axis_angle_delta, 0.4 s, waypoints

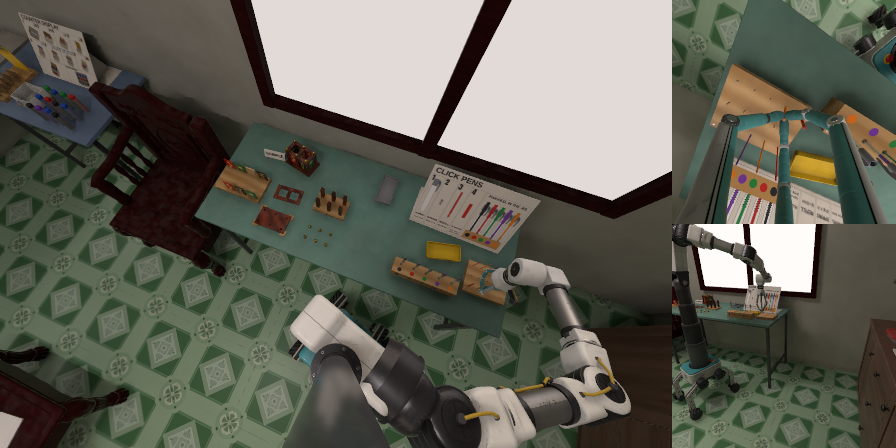R 539 -314 845, 0 0 -100, -29 96 0, 1, tips 0 -6 199, 6 4 199, -6 4 199. Base. Head 39 69. Camera 19 25 2038, 28 23 -93, 63 -78 -1

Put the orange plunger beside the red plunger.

position: -0.3 0.2 -0.4; gripper: 0.0; thumb: 0.0 0.7 -0.3; index: -0.9 -0.5 -0.4; middle: 0.9 -0.6 -0.4
base: 0.0 0.0 0.0
